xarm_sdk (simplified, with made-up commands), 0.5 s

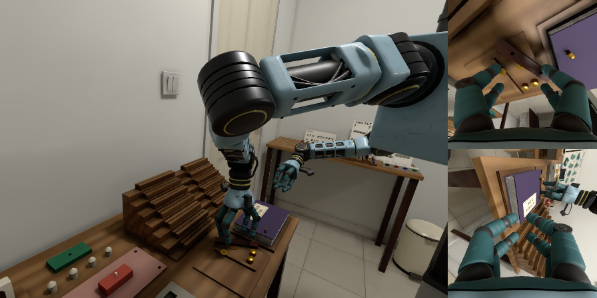R 407 32 90, -25 85 -47, -13 45 88, 12, tips 18 -14 131, 19 14 131, -19 14 131, -19 -14 131. L 291 333 54, -17 7 -98, -6 -100 -6, 61, tips 19 37 131, 19 -40 131, -19 -41 131, -19 41 131. Base. Camera -101 684 454, 78 -56 -28, -56 -83 8
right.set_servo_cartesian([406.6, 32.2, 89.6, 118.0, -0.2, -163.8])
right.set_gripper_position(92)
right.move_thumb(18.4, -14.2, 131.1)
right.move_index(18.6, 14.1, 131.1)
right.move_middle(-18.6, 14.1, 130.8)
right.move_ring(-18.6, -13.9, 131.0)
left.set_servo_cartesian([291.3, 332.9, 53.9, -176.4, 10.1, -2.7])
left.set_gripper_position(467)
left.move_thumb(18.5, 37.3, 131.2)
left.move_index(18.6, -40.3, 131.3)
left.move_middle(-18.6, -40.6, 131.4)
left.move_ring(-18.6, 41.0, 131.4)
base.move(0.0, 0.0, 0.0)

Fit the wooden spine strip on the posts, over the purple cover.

right.set_servo_cartesian([406.4, 32.0, 89.6, 118.0, -0.2, -163.8])
right.set_gripper_position(94)
right.move_thumb(18.4, -14.1, 131.2)
right.move_index(18.6, 14.4, 131.2)
right.move_middle(-18.6, 14.5, 130.9)
right.move_ring(-18.6, -14.3, 131.1)
left.set_servo_cartesian([302.1, 333.4, 47.1, -178.3, -0.8, 46.9])
left.set_gripper_position(235)
left.move_thumb(18.5, 22.5, 131.3)
left.move_index(18.6, -24.4, 131.4)
left.move_middle(-18.6, -25.4, 131.5)
left.move_ring(-18.6, 25.8, 131.5)
